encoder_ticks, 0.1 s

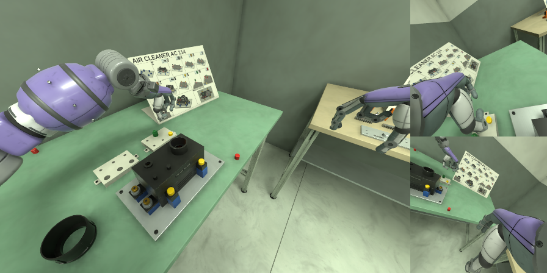R joints 113 91 -62 117 99 -71 1, 438 -348 1052, 0 0 -100, 90 44 0, 75, tips 15 2 124, 24 92 125, 6 91 125, -10 40 66. L joints 104 41 -62 91 63 -68 28, 639 134 976, 4 -9 -99, -94 33 -7, 16, tips 17 -26 106, 17 -69 108, 7 -44 74, -10 -40 66. Torso joints 381. Base. Head 0 41. Camera 186 0 1268, 75 0 -66, 0 -100 0
3329,3087,1339,3374,3176,1240,2055,75,15,2,124,24,92,125,6,91,125,-10,40,66,3226,2512,1344,3081,2763,1270,2366,16,17,-26,106,17,-69,108,7,-44,74,-10,-40,66,381,0,0,2048,2049,2517

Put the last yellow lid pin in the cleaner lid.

3329,3087,1339,3374,3176,1240,2055,75,15,2,124,24,92,125,6,92,125,-10,40,66,3178,2504,1343,3046,2710,1308,2440,15,17,-25,106,17,-68,108,7,-44,74,-10,-40,66,381,0,0,2048,2049,2517
